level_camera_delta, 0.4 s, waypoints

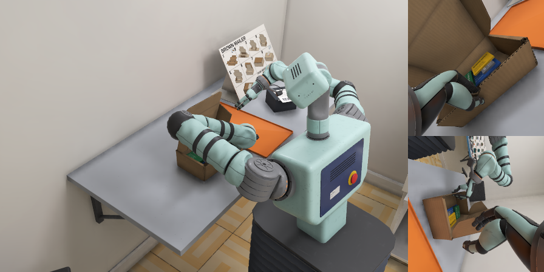R 158 917 1483, -59 80 13, -49 -23 -84, 35, tips 12 15 104, 18 63 105, 4 63 105. L 78 1043 1285, -4 100 3, 77 5 -63, 0, tips 12 -33 104, 18 -41 105, 2 -43 104. Base. Camera 1098, 0 59 81, 100 0 0

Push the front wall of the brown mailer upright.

R500500500500500500499t500501500i500501500m500500500 L502507498503500504501t500501500i500499500m500499500
